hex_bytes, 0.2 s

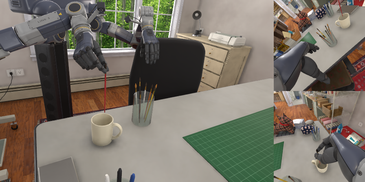R -90 200 545, 63 76 -14, -19 -3 -98, 0, tips 16 37 124, 17 56 125, 6 44 70, -10 41 62, -21 39 57. L 63 242 869, -2 100 -3, -27 2 96, 96, tips 15 12 123, 21 -106 124, 4 -106 125, -13 -107 122, -28 -104 102. Camera 478, 4 45 89, 100 -9 0

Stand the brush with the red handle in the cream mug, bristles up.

7987FC8658037EF7C9FFF800800800800800800800800800800800800800800800800800800800800800000800800800800800800800800800800800800800800800
